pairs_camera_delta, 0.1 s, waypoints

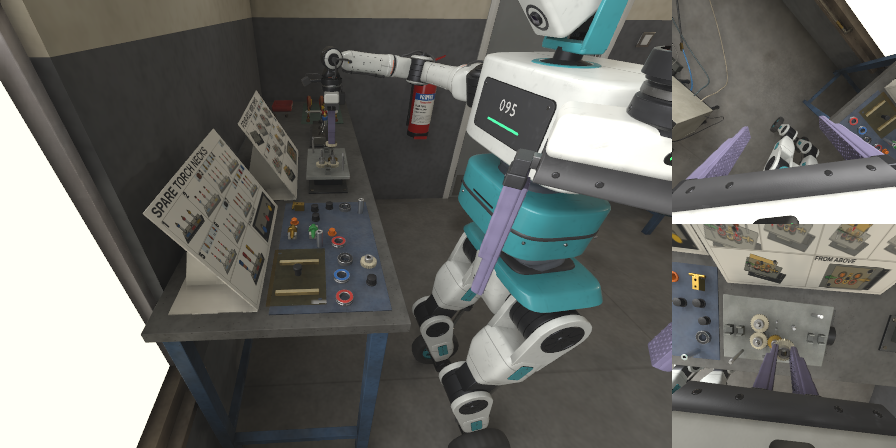R -16 -308 1093, -1 81 58, -1 -58 81, 21. L 204 77 270, -1 81 59, -84 -33 44, 128. Base. Camera 542, 1 -81 -59

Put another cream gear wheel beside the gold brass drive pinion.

R: position x=+2 y=-1 z=+19 rotation rx=+0.2 ry=+0.3 rz=+0.3 grip=-6 | L: position x=+0 y=+0 z=+0 rotation rx=-0.1 ry=+0.1 rz=+0.1 | base forward=+0 left=+0 turn_left=+0.0
